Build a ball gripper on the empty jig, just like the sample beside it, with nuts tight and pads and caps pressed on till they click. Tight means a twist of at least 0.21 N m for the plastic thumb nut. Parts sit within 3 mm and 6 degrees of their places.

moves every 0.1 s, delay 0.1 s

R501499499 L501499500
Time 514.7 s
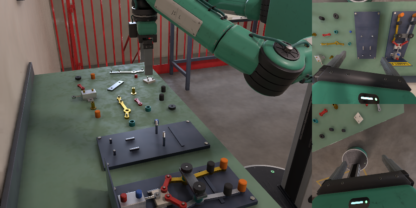C528 R531569564500600500486500599110e562554642 L492572435500600500514500401110e564556389

B501498500
B504492499
L501499500 B509484498
B513475497
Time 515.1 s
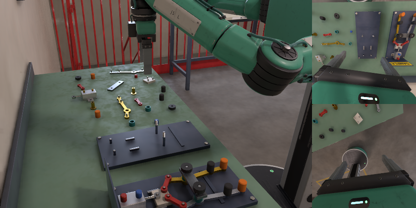C528 R530568566500600500487500599110e560554645 L490572437500600500513500401110e561555392

R499501504 B517467496
B520461496
B523454495
B526449495
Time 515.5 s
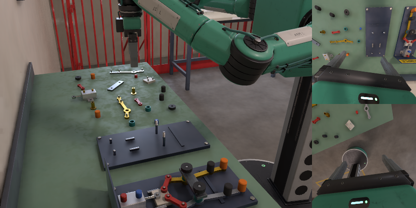C528 R521569581500600500488500599110e554554656 L480572453500600500512500401110e552555404

B528445494
B530442493
B531438493
B532437493
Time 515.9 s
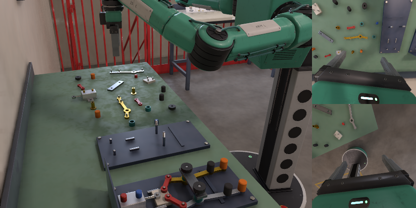C528 R507569606500600500490500599110e542554680 L463572478500600500511500401110e536555427

B531439493
B531439493
B530442494
B528445494
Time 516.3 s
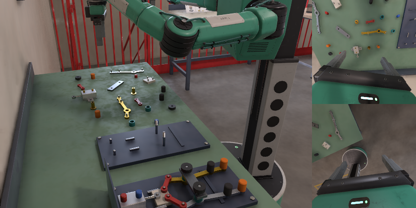C528 R492569634500600500492500600110e529554707 L446572507500600500509500400110e517555454

B525450494
B523455495
B520462496
B516469496
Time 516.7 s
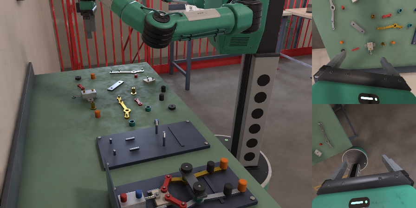C528 R481569657500600500493500600110e518554729 L432572530500600500507500400110e502555477

B512477497
B508484498
hold
hold
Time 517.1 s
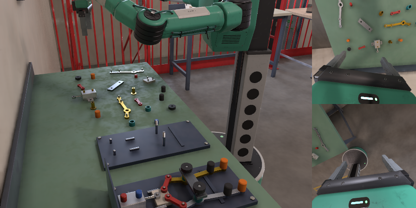C528 R476569666500600500494500600110e513554741 L427572540500600500506500400110e495555488

hold
hold
R500500501 L500500501
hold
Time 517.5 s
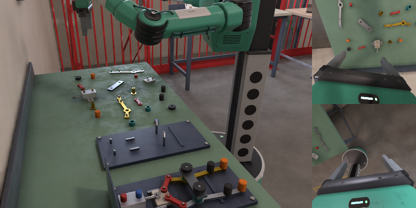C528 R476569665500600500494500600110e513554741 L427572539500600500506500400110e495555488

hold
hold
R502499507500502500500e508495506 L512505501500497500460e503501494
R503499516500505500500e517490512 L523512505500495500460e509500484
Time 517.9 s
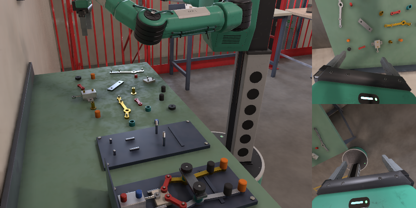C528 R476569666500600500494500600110e513554741 L427572540500600500507500400110e495555488

R504499521500506500500e521489514 L536519509500492500462e514496475
R504499518500505500500e519491512 L546523511500489500500e517490472
R503499511500504500500e511495506 L551528513501487500500e519486472
L553530514501487500500e518487477
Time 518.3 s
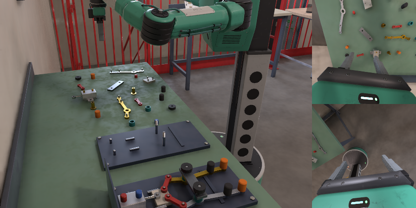C528 R477569674500600500503500600110e522549747 L446583545500600499523500403062e503552475

R500499499 L553531513501487499500e516499480
L555532513501487499500e512510485
L554532512500487499500e509514489
L554534512500487500500
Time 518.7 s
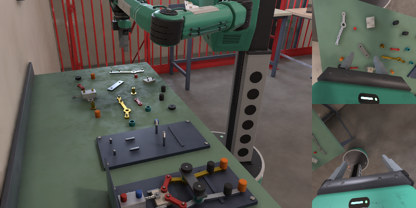C528 R477569674501600500503500600110e522549747 L466595551500600500539500408062e508552469

L551537511501487500500
L546539510501488499500
L535542507500489499500
L524543505500489500500
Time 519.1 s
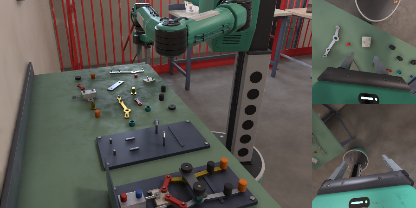C528 R477569674501600500503500600110e522549747 L486612555500600500556500417062e512560466

L513537503501493500500
L506528501501497500500
L502515499500499500500
hold
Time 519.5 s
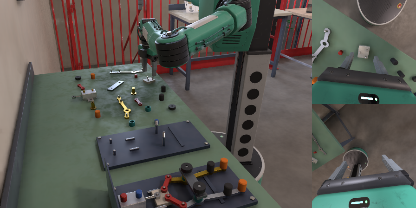C528 R477569674501600500503500600110e522549747 L491627557500600500563500422062e513569466

hold
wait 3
R502498499
L501498499e499496501
R502499499
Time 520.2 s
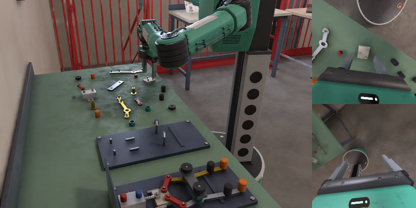C528 R477569674501600500503500600110e522549747 L491627556500600500563500422062e513569466

L501499500
hold
L501501500
L500507500500499500500
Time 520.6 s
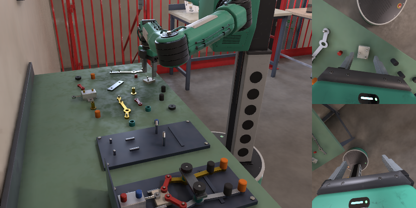C528 R477569674501600500503500600110e522549747 L491627557500600500563500422062e513569466

L500513501
L500517501
L501517501
L501512500
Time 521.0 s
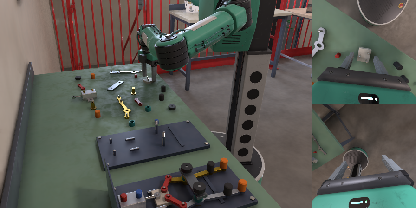C528 R477569674501600500503500600110e522549747 L490633557500600500564500423062e513572467

L500507500500499500460
L500503500500499500460
L501500500500500500460
L501500499500500500490
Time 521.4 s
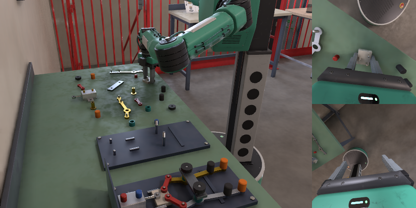C528 R477569674501600500503500600110e522549747 L490636557500600500564500423039e513574468

L501498499500500500490
L500487499500499500490
L500474496501498500500
L499463486500494500500e508480486
L499460473500489500500e517475479
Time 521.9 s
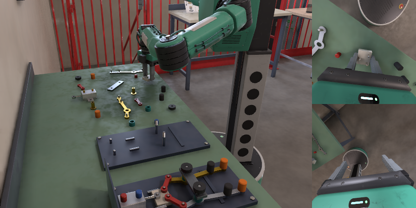C528 R477569674501600500503500600110e522549747 L490631556500600500565500424039e513571466

L497466458500486500500
L496477447500485500500
L496486440500485500500
L497492436500485500500
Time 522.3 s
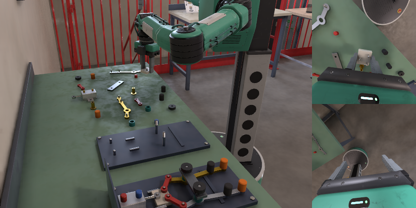C528 R477569674501600500503500600110e522549747 L488616537500600501580500440039e532562451

L498497437499485500500
L497499437499484500500
L496500437499484500500e546492482
L496500438500485500500e539491488
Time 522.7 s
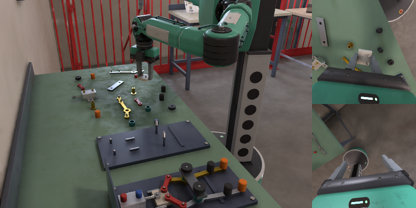C528 R477569674501600500503500600110e522549747 L487615513500600501591500458039e549560443

L496499438500485500500
L497498437499485500500
L497498437499485500500
L496500438499485500500
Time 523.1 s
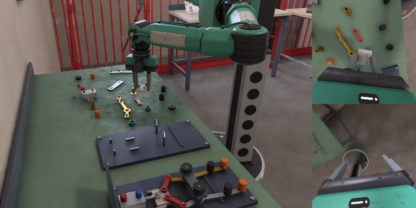C528 R477569674501600500503500600110e522549747 L486615485500600501598500480039e566557438

L495501439499484500500
L496500439499484501500
L497500439499485501500
L498501441500485500500
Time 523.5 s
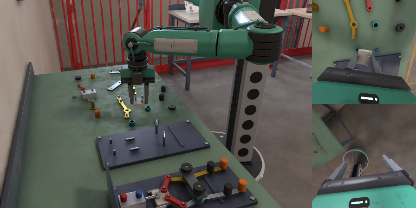C528 R477569674501600500503500600110e522549747 L484615454500600501600500506039e576556437

L498506442500485500500
L497512445499485500500
L498522460499488500500
L499528477499492500500
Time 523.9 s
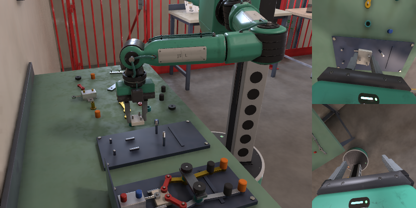C528 R477569674500600500503500600110e522549747 L483620430500600501596499528039e575557437

L501526491
L501518499
L501509502
hold
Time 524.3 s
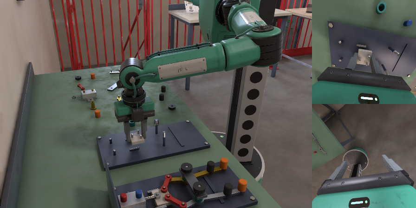C528 R477569674501600500503500600110e522549747 L483629426501600501595499532039e574558437

hold
L501499501
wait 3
L501498502
hold
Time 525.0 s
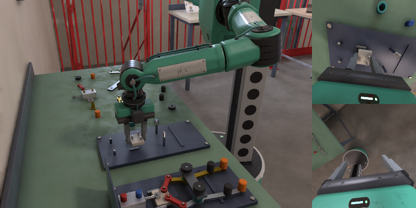C528 R477569674501600500503500600110e522549747 L483630426500600500595499532039e574558437

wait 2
L501499501
L500500501499500501500
hold
L501501501
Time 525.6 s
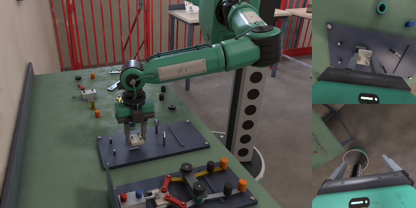C528 R477569674501600500503500600110e522549747 L483630426500600500595500532039e574558437

hold
L501500500
L501500499
hold
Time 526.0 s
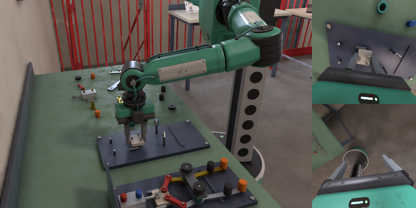C528 R477569674501600500503500600110e522549747 L483631426500600500595500532039e574558437

L501500501
hold
L501499502
L501499503
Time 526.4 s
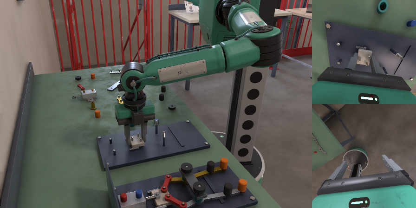C528 R477569674501600500503500600110e522549747 L483632426500600500595500532039e574558437

L501500502
L501501501
L501501501
L501501501
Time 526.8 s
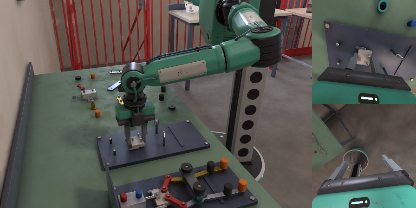C528 R477569674501600500503500600110e522549747 L483632426500600500595500532039e574558437

hold
hold
hold
L500499501500500500514
L500499501500500500510
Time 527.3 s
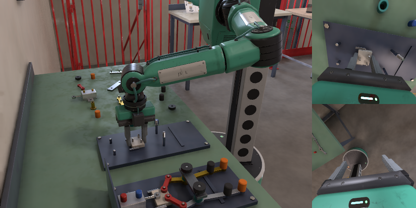C528 R477569674501600500503500600110e522549747 L483633426500600500595500532047e574558437

hold
hold
L502492500
L502479500
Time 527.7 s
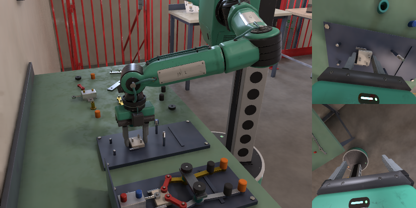C528 R477569674501600500503500600110e522549747 L483633426500600500595500532049e574558438

L500471502500504500511
L498470506500512500500
L494475512500522500500e494496499
L489479518500531500500e489496500
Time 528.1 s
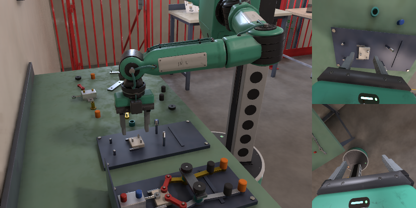C528 R477569674501600500503500600110e522549747 L482622428500600500598500520060e575557437

L485484524500538500500
L483490528500540500500
L482495529500539500500
L483498530500539500500
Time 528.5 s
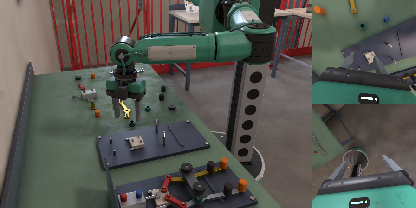C528 R477569674501600500503500600110e522549747 L475616438499600500593500465060e570556438

L483499529500539500500
L483499529500540500500
L482499529500540500500e475502506
L482499529500540500500e476499506
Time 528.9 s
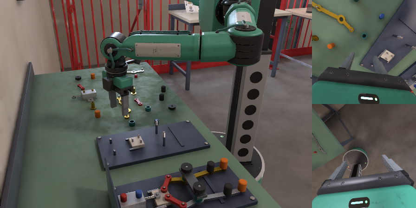C528 R477569674501600500503500600110e522549747 L467616450500600500558500418060e561558439

L483498529500539500500
L484498530500539500500
L484498530500539500500
L483499530500540500500
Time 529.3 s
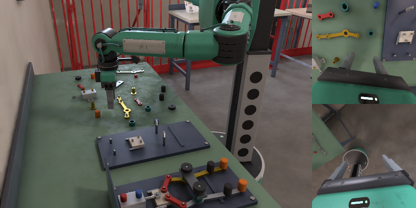C528 R477569674501600500503500600110e522549747 L459616463500600500502500400060e552558442

L481498529500540500500
L481498528500540500500e473500512
L482498528500539501500e475499512
L484498528500539501500e477501512
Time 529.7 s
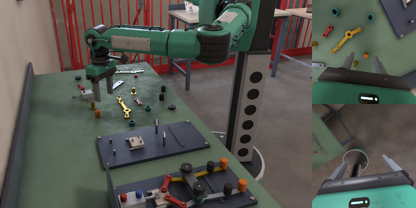C528 R477569674501600500503500600110e522549747 L451616475501600500445500416060e541559446

L484498528500540500500e475502514
L484498528500539500500e475502515
L483499529500539500500e475501516
L483500529500539501500e474499517
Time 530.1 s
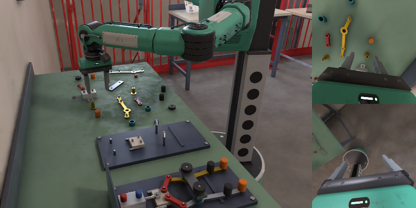C528 R477569674501600500503500600110e522549747 L442615489501600500405500469060e528560453

L483499529500540501500
L483498529500540500500
L484499528500539500500
L484500527500540501500
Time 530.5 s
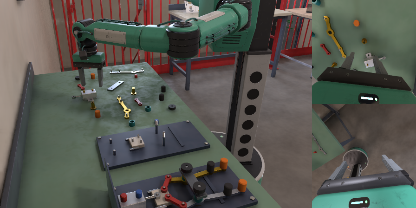C528 R477569674501600500503500600110e522549747 L435615499501600500402501520060e520559459

L484500525500540501500
L485501523500540500500e480499520
L488505519500538500500e484500517
L492508515500536501500e488503513
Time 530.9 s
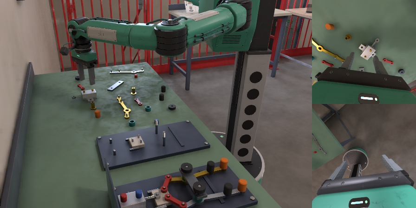C528 R477569674501600500503500600110e522549747 L427616511500600500435500576060e510560468

L495513510500529501500
L498515504500517500500
L500513501500507500500
hold
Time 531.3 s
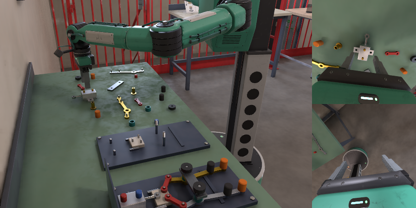C528 R477569674501600500503500600110e522549747 L425622513500600500460500592060e508562470

L501500500
hold
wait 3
L501499498
hold
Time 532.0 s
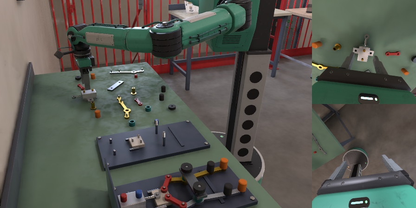C528 R477569674501600500503500600110e522549747 L425623514500600500460500592060e508563470

hold
hold
L501506501
L501514501
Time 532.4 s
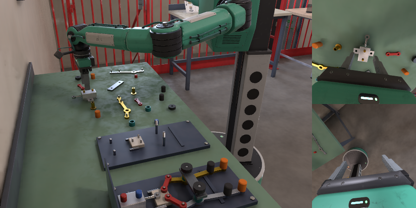C528 R477569674501600500503500600110e522549747 L425623513500600500460500592060e508563470

L501517501
L501516500
L501512499
L501508499500500500460
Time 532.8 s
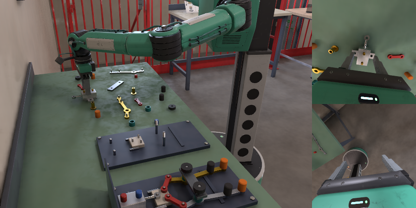C528 R477569674501600500503500600110e522549747 L425630513500600500460500592060e508566471

L501503500500500500460
L501500500500500500460
L501498500500500501462
L501497500
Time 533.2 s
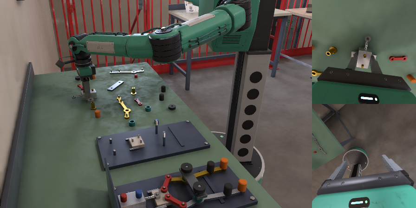C528 R477569674501600500503500600110e522549747 L425632513500600500460501592038e508567471

L501488499501498500500
L501478498501494500500
L504469492500483500500e501485496
L509464484500471500500e508483489
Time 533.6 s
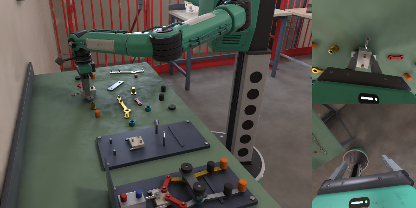C528 R477569674501600500503500600110e522549747 L425628513500600500457499590038e508565470

L513465474500465500500e514487484
L516471464500462500500e519488480
L519481458500462499500
L521488454500461500500
